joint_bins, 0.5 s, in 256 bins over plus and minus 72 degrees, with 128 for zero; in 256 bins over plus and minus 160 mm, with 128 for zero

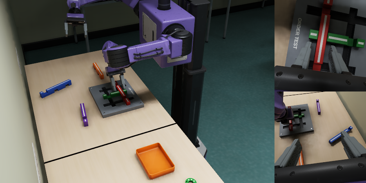R joints 129 83 53 110 123 72 -99, 474 -247 260, 15 80 -58, 98 -6 17, 94. L joints 90 7 69 107 50 120 154, 318 36 40, -3 47 -88, 100 7 0, 42. Torso joints 677. Base. Camera 633 1354 936, -25 -79 -57, -95 32 -3

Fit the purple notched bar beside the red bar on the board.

128 128 128 128 128 128 128 255 147 142 136 140 137 138 116 114 128 128 128 128
